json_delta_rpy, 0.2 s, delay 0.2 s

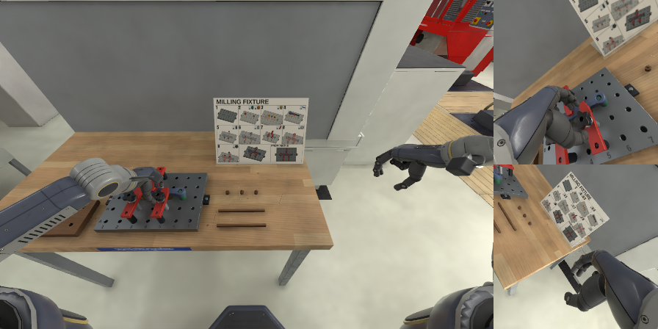R 434 -397 1093, 0 0 -100, 90 44 0, 41, tips 15 19 124, 24 74 125, 7 75 126, -10 40 66, -21 39 60. L 470 305 981, 0 0 -100, -100 -7 0, 51, tips 15 -14 124, 24 -80 126, 6 -80 125, -10 -40 66, -21 -39 60. Base. Head 0 46. Camera 113 -1 1480, 70 0 -72, 0 -100 0

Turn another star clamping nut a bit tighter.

{"right": {"grip": 0.43}, "left": {"position": {"x": -0.1, "y": 0.1, "z": -1.0}}}
